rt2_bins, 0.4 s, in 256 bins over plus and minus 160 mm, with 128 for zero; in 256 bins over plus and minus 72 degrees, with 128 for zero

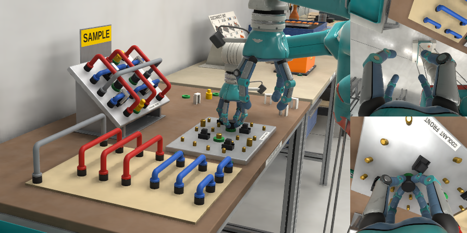R 393 -284 35, 1 0 -100, 58 82 0, 20, tips 0 -16 122, 16 0 122, 0 17 122, -18 0 122. L 398 299 255, 0 -1 -100, 71 -71 0, 70, tips 0 42 123, 41 0 123, 0 -41 123, -41 0 123. Base. Camera 543 1217 477, 1 -96 -27, -100 -2 3

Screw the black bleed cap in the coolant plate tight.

0 128 128 128 128 128 114 245 128 127 128 128 128 128 128 128 128 128 128 128 128 128 128 128 128 128 114 128 128 128 128 128 128 128 128 128 128 128 128 128 128 128
